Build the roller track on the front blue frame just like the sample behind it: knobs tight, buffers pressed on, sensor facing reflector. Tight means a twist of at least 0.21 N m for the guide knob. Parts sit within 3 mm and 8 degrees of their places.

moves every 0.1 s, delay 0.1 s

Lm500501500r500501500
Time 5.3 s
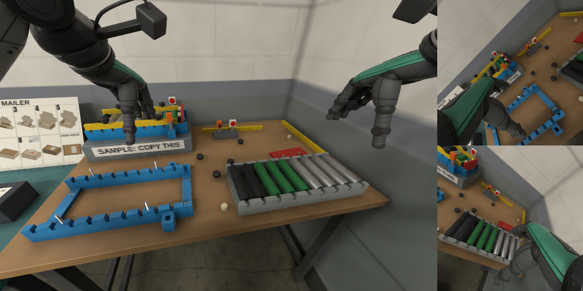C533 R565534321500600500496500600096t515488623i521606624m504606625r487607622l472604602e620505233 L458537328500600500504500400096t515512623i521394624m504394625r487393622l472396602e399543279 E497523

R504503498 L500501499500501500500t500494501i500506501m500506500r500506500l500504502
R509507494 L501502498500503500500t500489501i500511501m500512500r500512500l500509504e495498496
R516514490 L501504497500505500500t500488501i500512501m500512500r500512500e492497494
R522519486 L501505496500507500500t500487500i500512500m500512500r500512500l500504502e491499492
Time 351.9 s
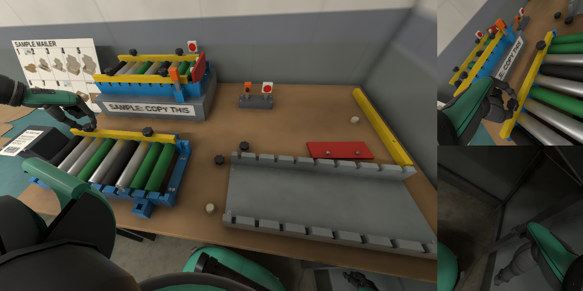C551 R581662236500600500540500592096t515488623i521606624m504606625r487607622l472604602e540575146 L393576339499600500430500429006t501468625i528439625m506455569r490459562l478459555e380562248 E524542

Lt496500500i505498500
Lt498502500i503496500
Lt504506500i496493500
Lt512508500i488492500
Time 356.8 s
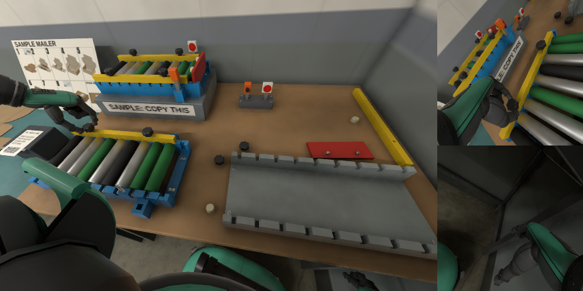C551 R581662236500600500540500592096t515488623i521606624m504606625r487607622l472604602e540575146 L393577339500600500430500429014t517473624i515433624m506455569r490459562l478459555e380562248 E524542

Lt497489498
Lt495489497i503511497
Lt495488497i505511497
Lt495487497i506512497
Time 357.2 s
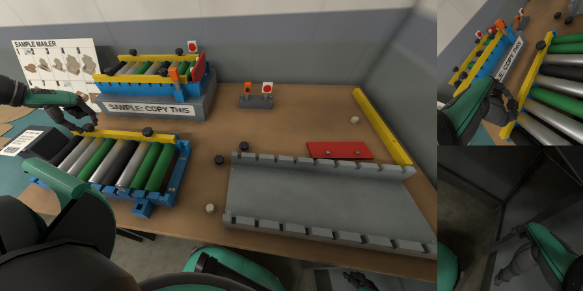C551 R580662236500600500540500592096t515488623i521606624m504606625r487607622l472604602e540575146 L393577339500600500430500429013t513472625i517433625m506455569r490459562l478459555e380562248 E524542

Lt495485498i505513497
Lt496484498i504513497
Lt498484498i502513497
Li500512497
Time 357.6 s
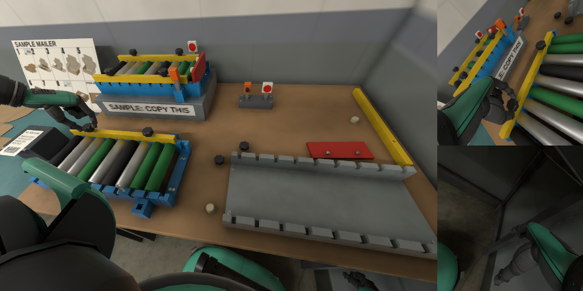C551 R581662236500600500540500592096t515488623i521606624m504606625r487607622l472604602e540575146 L393577339500600500430500429008t504470625i527438625m506455569r490459562l478459555e380562248 E524542

Lt496497499i503501500
Lt495500500i504498500
Lt496501500i503497500
Lt503504500i498494500
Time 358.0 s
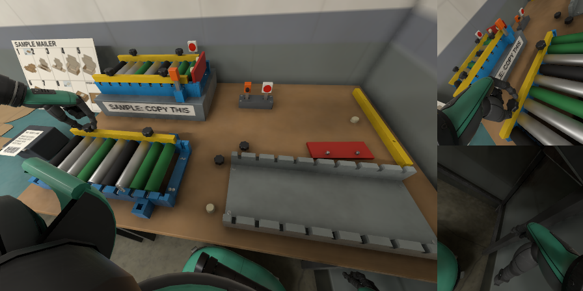C551 R581662236500600500540500592096t515488623i521606624m504606625r487607622l472604602e540575146 L393577339499600500430500429007t498468625i532438625m506455569r490459562l478459555e380562248 E524542

Lt511507500i490492500
Lt517508500i484492500
Lt515504499i486496500
Lt509498499i492502500
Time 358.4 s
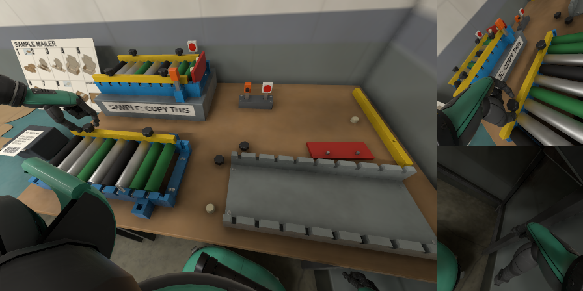C551 R581662236500600500540500592096t515488623i521606624m504606625r487607622l472604602e540575146 L393577339500600500430500429018t511475625i519429625m506455569r490459562l478459555e380562248 E524542

Lt503492498i498509499
Lt501488498i501513498
Lt498489498i502512498
Li502511497
Lt497489498
